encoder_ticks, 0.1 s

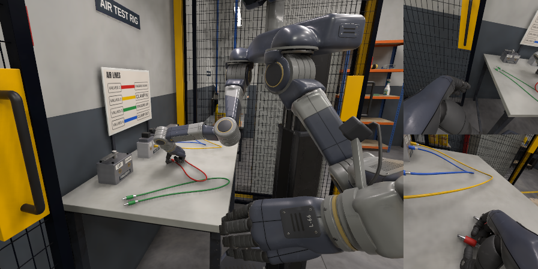R joints -57 44 93 77 93 85 -45, 392 -302 -4, 20 -32 -93, -85 -53 0, 11, tips 18 28 106, 17 66 108, 6 43 74, -10 41 66, -21 39 59. L joints 106 46 -47 74 94 -115 -27, 256 472 191, -9 -71 -69, -99 13 0, 96, tips 15 12 123, 21 -106 124, 4 -106 125, -13 -107 122, -28 -104 102. Torso joints 621. Base. Camera 404 766 430, -15 -96 -26, -99 15 0
1403,2553,3106,2925,3101,3019,1541,11,18,28,106,17,66,108,6,43,74,-10,41,66,-21,39,59,3257,2576,1511,2891,3113,734,1743,96,15,12,123,21,-106,124,4,-106,125,-13,-107,122,-28,-104,102,621,0,0,2048

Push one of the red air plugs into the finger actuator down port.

1406,2551,3106,2922,3102,3017,1541,4,17,33,106,17,61,108,6,43,74,-10,41,65,-21,40,59,3257,2576,1511,2893,3113,734,1745,96,15,12,123,21,-106,124,4,-106,125,-13,-107,122,-28,-104,102,620,0,0,2048
